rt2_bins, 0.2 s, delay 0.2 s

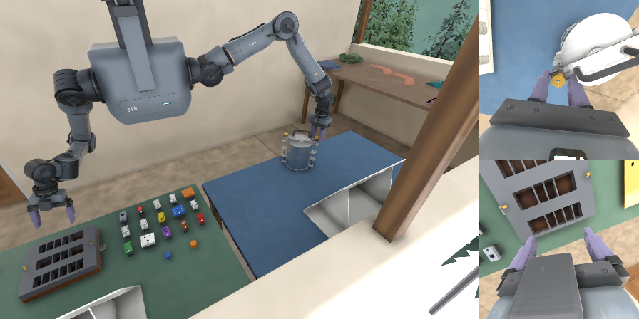R 249 -427 150, 17 -18 -97, -1 -98 18, 94. L 162 747 187, 0 0 -100, -95 -31 0, 37. Base. Camera 1008 37 835, -76 26 -60, 34 94 -3

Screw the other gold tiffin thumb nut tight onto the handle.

0 128 128 128 128 128 128 0 128 128 128 128 128 207 148 128 128 128
